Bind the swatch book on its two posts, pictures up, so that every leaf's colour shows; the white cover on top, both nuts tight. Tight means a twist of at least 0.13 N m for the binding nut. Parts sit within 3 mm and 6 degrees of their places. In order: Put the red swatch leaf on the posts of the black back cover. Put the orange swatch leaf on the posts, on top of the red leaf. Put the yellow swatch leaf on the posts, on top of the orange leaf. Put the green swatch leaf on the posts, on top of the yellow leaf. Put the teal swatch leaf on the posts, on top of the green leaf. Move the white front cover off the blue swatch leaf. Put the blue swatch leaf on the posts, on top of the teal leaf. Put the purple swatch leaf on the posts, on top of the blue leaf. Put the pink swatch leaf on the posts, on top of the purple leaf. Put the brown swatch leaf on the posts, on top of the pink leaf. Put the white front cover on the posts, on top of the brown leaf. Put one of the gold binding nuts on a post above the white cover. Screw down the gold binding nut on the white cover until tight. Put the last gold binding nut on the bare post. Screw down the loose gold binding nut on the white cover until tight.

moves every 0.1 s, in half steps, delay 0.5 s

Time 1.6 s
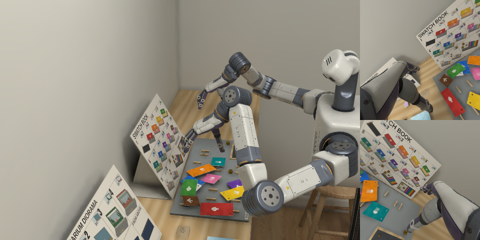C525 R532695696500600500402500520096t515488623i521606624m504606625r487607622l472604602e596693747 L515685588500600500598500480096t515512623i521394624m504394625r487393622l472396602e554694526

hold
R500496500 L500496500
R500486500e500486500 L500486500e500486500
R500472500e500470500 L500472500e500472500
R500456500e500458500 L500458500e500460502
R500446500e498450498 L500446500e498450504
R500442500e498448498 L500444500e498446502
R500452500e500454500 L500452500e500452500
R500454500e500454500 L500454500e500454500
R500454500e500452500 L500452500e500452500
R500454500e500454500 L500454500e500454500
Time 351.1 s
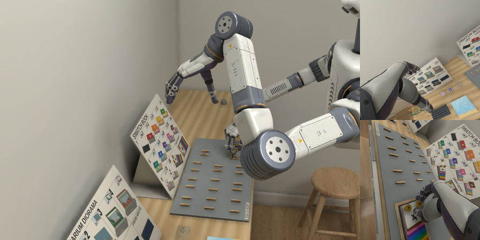C525 R556741686500600501425501433021t515528624i524565625m506565625r490540566l479539560e644658700 L503616531500600500598500480096t515512623i521394624m504394625r487393622l472396602e542626469

R498500502502462498500t500504500i500495500m500496500
R502500502t500499500i500495500m500496500
Rm500496500
Rt500504499i500498499m500499499
Rt501512497i499496498m500497498r500500498l500500498
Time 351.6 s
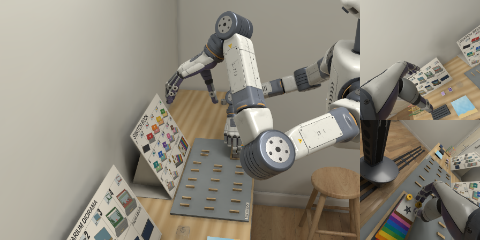C525 R556741686499600499506499400017t515530624i524563626m506563625r490540566l479539560e623666694 L503616531500600500598500480096t515512623i521394624m504394625r487393622l472396602e542626469

Rt502517495i498494497m500494497r500500497l501500497
R500500502500502500500t501512497i499495498m500495498
R500500500500518500500i499494498m500494498r500500497l501501497
R500502500500536500500r500500497e529492511
R502502498500548500500i499495498l500500498
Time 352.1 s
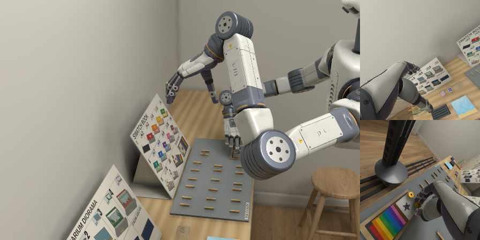C525 R556741686499600500515500401012t515531624i524558625m506559625r490540566l479539560e622666694 L503616531500600500598500480096t515512623i521394624m504394625r487393622l472396602e542626469

R500502500500552500500m499493497r500500497l500500498
R500502500500552500500t502513496l500500498
R498502500500550500500t502511497r500501497l500501498
R498502500500544500500t503513496i499497499m500492496l500501498
R498500500500536502500t505514495i499496499m500490495
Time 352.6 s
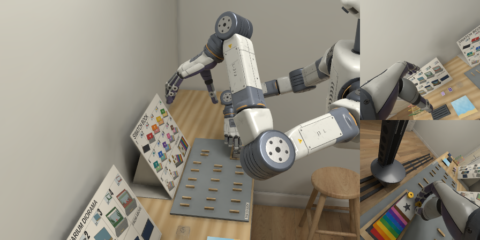C525 R556741686500600500500500400009t514534624i524556625m507560625r490540561l479540555e627665695 L503616531500600500598500480096t515512623i521394624m504394625r487393622l472396602e542626469

R500502500500528502500t505516494m499489495r499501499l500501499
R500502500500520500500l500501499
R500500500500512500500i498495498r500501499
R498500500500508500500t506515495r500501499
hold
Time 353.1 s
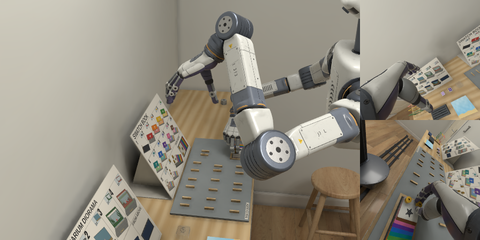C525 R556741686500600500460500408009t513534624i524555624m506560625r490541557l478541552e637662698 L503616531500600500598500480096t515512623i521394624m504394625r487393622l472396602e542626469

R498500502500504500500
hold
R500500500
hold
hold
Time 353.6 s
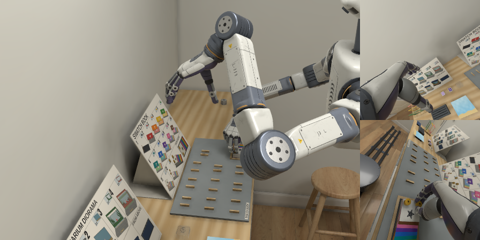C525 R556741686500600500448500414007t512535623i523555624m505559625r490542556l478542551e639661698 L503616531500600500598500480096t515512623i521394624m504394625r487393622l472396602e542626469

Rt506513496i499496499m500492497
Rt502505499i500498500m500497499
Rt500499500i500501500m500501500
Rt500497500i500503500m500503500
Rt500496500i500505500m500504500
hold
Rm500501500
Rt501499500i500503500r500499502l500499502
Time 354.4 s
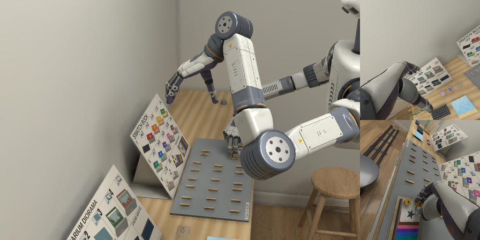C525 R556741685500600500447500415009t512534624i524556625m505560625r490542556l478542551e640661698 L503616531500600500598500480096t515512623i521394624m504394625r487393622l472396602e542626469

Rt502499500i500503500m501501500r500499504l501498503
Ri500503500r500497505l501498505
Rt502499500r500499506l500499503
hold
Rt501499501i500501501r500501503l500500502
Rr500500502
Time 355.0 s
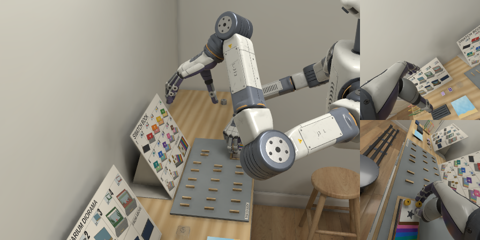C525 R556741686500600500447500415018t512530624i524562625m505564625r490542557l478541552e640661698 L503616531500600500598500480096t515512623i521394624m504394625r487393622l472396602e542626469

R500500500500488500500r500500502
R500498502500458500500l500500502
R498498502500434500500r500500501
R498498502500424500500
R498500500500434500500t500506500i500493500m500495500l501500501
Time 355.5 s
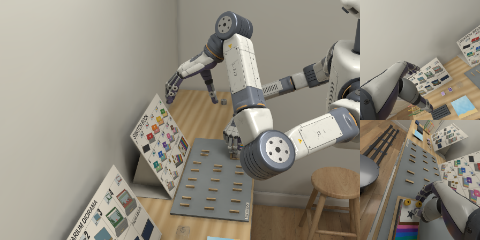C525 R556741686500600500447500415021t515528624i524565625m506565625r490541564l478540557e640661698 L503616531500600500598500480096t515512623i521394624m504394625r487393622l472396602e542626469

R500500500500462498500
Rt500506499i500493499m500495500
R502498500t500501500i500496499m500495500
Rt501507498i499495499m500497499
Rt502515495i498493498m500494497r500500497l500500498
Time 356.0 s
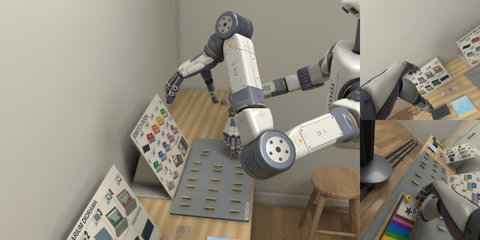C525 R556741686499600500487500401021t515528625i524565626m506565625r490540566l478539559e628665695 L503616531500600500598500480096t515512623i521394624m504394625r487393622l472396602e542626469

Rt503523491i498490496m499491494
Rm499490495r500500497l501500497
R500500500500508502500t501515495i499493497m499492496r500500497
R500500500500524502500t501513496i499495499r500500497l501501498e521490510
R500500500500538500500r500500497l500500498
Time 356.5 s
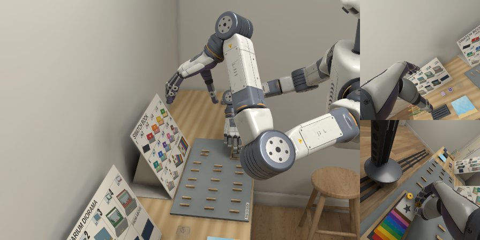C525 R556741686500600500498500400011t515533625i524557626m506560626r490540566l479539559e626665695 L503616531500600500598500480096t515512623i521394624m504394625r487393622l472396602e542626469

R500500500500546500500t501515495i498495498m500491496r500500497l500500498
R498500500500544500500t502517494i498494497m500489495l500500498
R498500500500538500500t504519493m500488494r500501497l500501498
R498502500500532500500t505520493i499495498m500487494l500501498
R498502500500524502500m499486494l500501498
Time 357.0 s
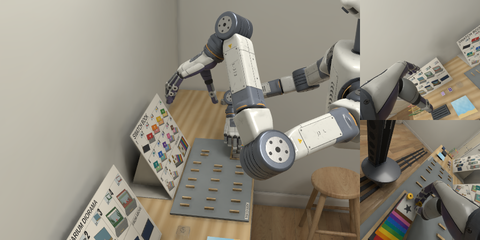C525 R556741686500600500488500401007t515536624i524555625m506561625r490540561l479540555e630664696 L503616531500600500598500480096t515512623i521394624m504394625r487393622l472396602e542626469

R500502500500516500500t506519493r499501499
R500502498500512500500t505517494i499496499l500501499
R498502498500508500500t505519493i499495498r500501499
R498502500500506500500t504519493r500502499
R500502500500504500500
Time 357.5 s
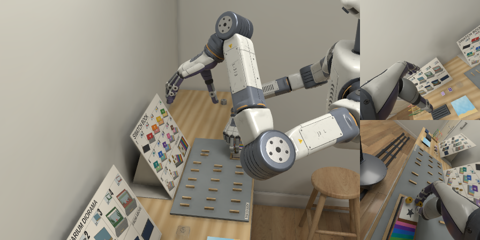C525 R556741686500600500457500410006t513536624i523553624m507562625r490541557l479541552e637662698 L503616531500600500598500480096t515512623i521394624m504394625r487393622l472396602e542626469

R500502500t501515494i498494497
R500500500500502500500i498494498
hold
Rt500516494i499495498
Rt499514494i499496498m500490495
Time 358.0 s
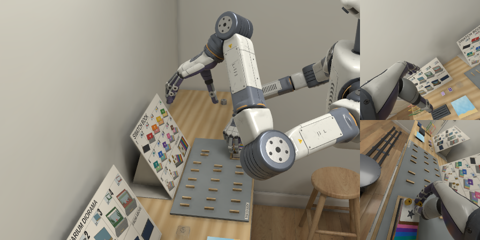C525 R556741686500600500449500414001t517539623i523551623m505558624r490543556l478542551e639661698 L503616531500600500598500480096t515512623i521394624m504394625r487393622l472396602e542626469

Rt500516494i499495498m500488495
Rt499513495i499496498m500490496
Rt500506498i500498499m500496498
Rt500499500i500501500m500500499
Rt500498500i500503500m500502499
Rt500496500i500505500m500504500
Rt499494500i500510501m500505500r500498504l501498503
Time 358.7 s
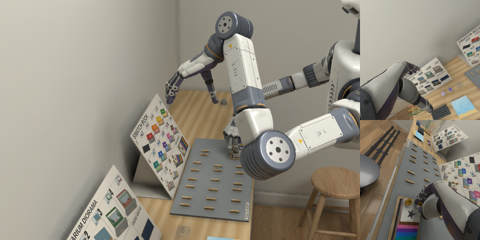C525 R556741686500600500448500414005t517536624i524552624m505561625r490543556l478542551e639661698 L503616531500600500598500480096t515512623i521394624m504394625r487393622l472396602e542626469

Ri500509501m501501500r500497506l501499504
Ri500507501r500497507l501499504
Rt499498501r500499506l501499505
hold
Rl501499503
Rr500500501l500500502
R500502500
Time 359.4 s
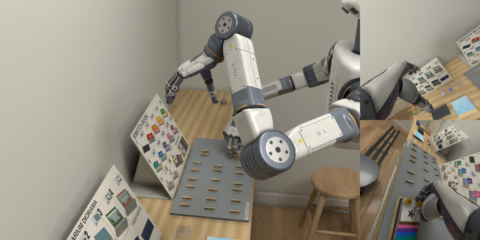C525 R556741686500600500448500414019t516530624i524562625m506566625r490541560l478540554e639661698 L503616531500600500598500480096t515512623i521394624m504394625r487393622l472396602e542626469

hold
hold
hold
hold
hold
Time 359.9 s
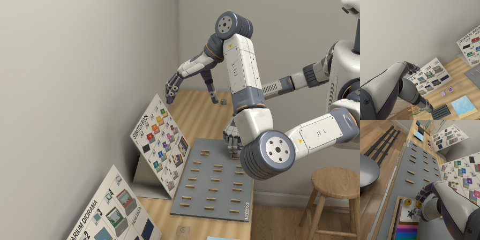C525 R556741686500600500448500414021t515529625i524564625m506565625r490540566l478539559e639661698 L503616531500600500598500480096t515512623i521394624m504394625r487393622l472396602e542626469

hold
hold
hold
hold
hold
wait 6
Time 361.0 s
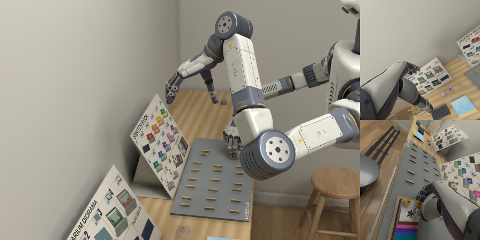C525 R556741686500600500448500414021t515529625i524564625m506565625r490540566l478539560e639661698 L503616531500600500598500480096t515512623i521394624m504394625r487393622l472396602e542626469

hold
hold
hold
hold
hold
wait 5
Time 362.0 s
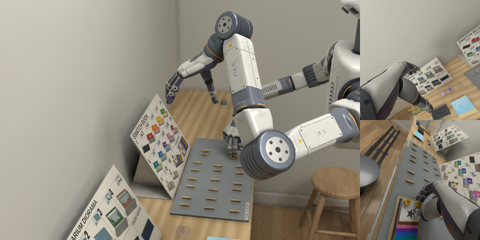C525 R556741686500600500448500414021t515529625i524564625m506565625r490540566l478539560e639661698 L503616531500600500598500480096t515512623i521394624m504394625r487393622l472396602e542626469

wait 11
R500498500500466500500
R498498502500432500500
R496498502500412500500
R496500502500416500500t500506500i500497501m500496501
R498500500500444500500
R500498500t500506499i500495500m500495500
Rt500501500i500494500m500494500
Rt500506498i500496499m500497499
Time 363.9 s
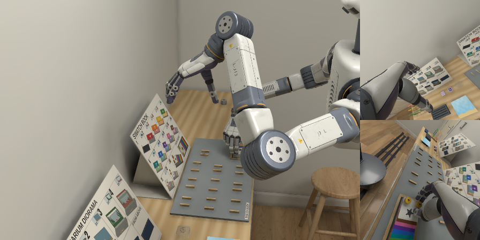C525 R556741686499600500474500403021t515529625i524564625m506565625r490540566l478539560e631664696 L504616531500600500598500480096t515512623i521394624m504394625r487393622l472396602e542626469

Rt501512496i499495498m500495497r500501498l501500498
Rt502519494i498494497m500494496r500500497
Rt502517494m500493496l501500497
R500500500500502500500t501513496i499494498m500494498r500500497
R500500500500518500500t501512496r500500497l500500498
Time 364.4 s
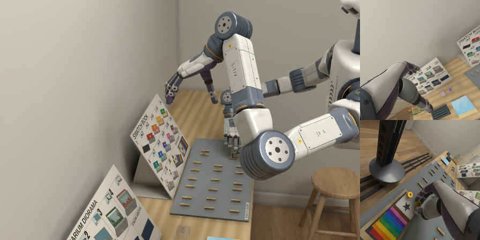C525 R556741686499600500506500400011t515533625i524559626m506559626r490540566l478539560e624666694 L503616531500600500598500480096t515512623i521394624m504394625r487393622l472396602e542626469

R500502500500538500500r500500497l500500498
R502502498500548500500r500500497l500500498e543488512
R502502498500550500500
R500500498500548500500t504512496i499495498r500501497l500501498
R500500500500542500500t505513496m499492496l500501498
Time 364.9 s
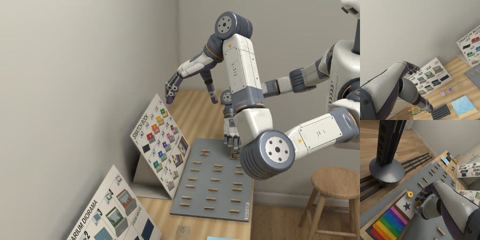C525 R556741686499600500505500400009t515536624i524559625m507560625r490540562l479539557e625666695 L503616531500600500598500480096t515512623i521394624m504394625r487393622l472396602e542626469

R498500500500534500500t507515495i498495498m499491496l500501498
R498500500500526500500t508517494i498495498m499490495r499501499l500501498
R498500500500518502500t508518494i498494498
R498500500500512502500t509518494r499501499l500501499
R498500500500508500500t510518494r500501499
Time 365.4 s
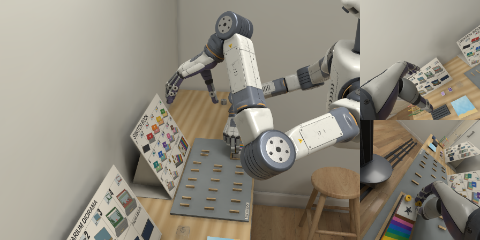C525 R556741686500600500466500406008t512535624i524557625m507560626r491540558l479540553e635663697 L503616531500600500598500480096t515512623i521394624m504394625r487393622l472396602e542626469

R498500500500506500500
R498500500500504500500
R498500500500504500500t511519494r500501500
hold
R500502500
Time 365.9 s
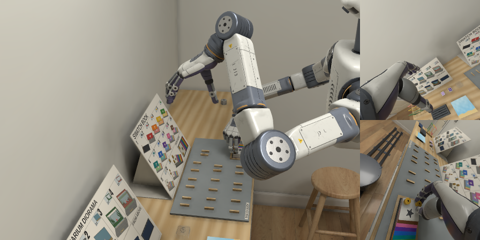C525 R556741686500600500450500413008t511535624i524557625m507560625r490542556l478542551e639662698 L503616531500600500598500480096t515512623i521394624m504394625r487393622l472396602e542626469

Rt510518493i498491497m499493497
Ri497489496
hold
Rt505509497i499494498m500498499
Rt500500501i501500500m501500500
